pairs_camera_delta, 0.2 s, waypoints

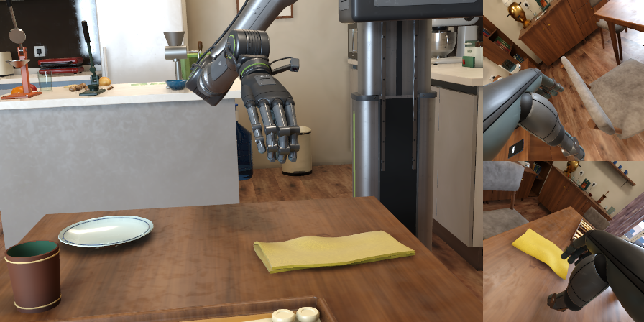R 76 -16 1121, 8 99 6, 24 4 -97, 77, tips 18 8 148, 25 103 149, 5 103 149, -15 103 145, -33 106 130. L 755 -55 923, 5 98 21, -5 -21 98, 114, tips 18 13 147, 25 -124 148, 5 -124 149, -15 -125 145, -33 -123 122. Camera 368, -4 -98 -21

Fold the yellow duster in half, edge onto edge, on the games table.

done
